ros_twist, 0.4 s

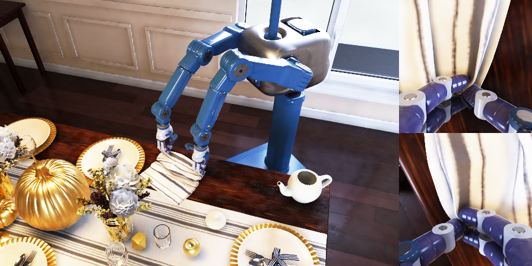R 634 -2 18, 1 11 -99, 91 42 5, 0, tips 0 -8 146, 12 2 147, -12 3 147. L 545 189 18, 2 1 -100, -89 -45 -2, 0, tips 0 7 146, 12 -5 148, -12 -5 147. Camera 1003 1125 1220, -32 -66 -68, -89 46 -2

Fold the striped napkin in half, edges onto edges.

right_twist: {linear: {x: 0.002, y: -0.006, z: 0.098}, angular: {x: 0.18, y: 0.02, z: 0.03}}
right_gripper: {position: 0.000}
right_thumb: {thumb_x: 0.000, thumb_y: 0.000, thumb_z: 0.000}
right_index: {index_x: 0.000, index_y: 0.000, index_z: 0.000}
right_middle: {middle_x: 0.000, middle_y: 0.000, middle_z: 0.000}
left_twist: {linear: {x: -0.002, y: -0.005, z: 0.098}, angular: {x: -0.15, y: 0.03, z: -0.03}}
left_gripper: {position: 0.000}
left_thumb: {thumb_x: 0.000, thumb_y: 0.000, thumb_z: 0.000}
left_index: {index_x: 0.000, index_y: 0.000, index_z: 0.000}
left_middle: {middle_x: 0.000, middle_y: 0.000, middle_z: 0.000}
